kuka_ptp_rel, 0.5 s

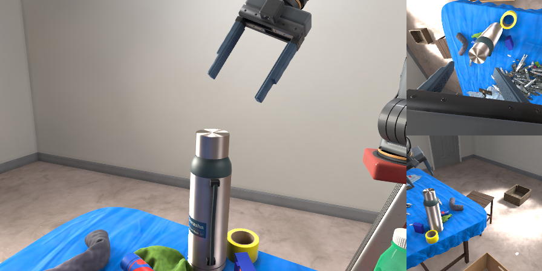R joints -40 -8 115 0 41 139, 475 351 396, 40 34 -85, -92 21 -34, 100. Torso joints 555. Camera 351 898 428, 32 -92 -24, -94 -33 4

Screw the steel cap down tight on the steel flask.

PTP_REL {A1 -0.08, A2 -0.43, A3 0.55, A4 -0.11, A5 -0.63, A6 0.12}
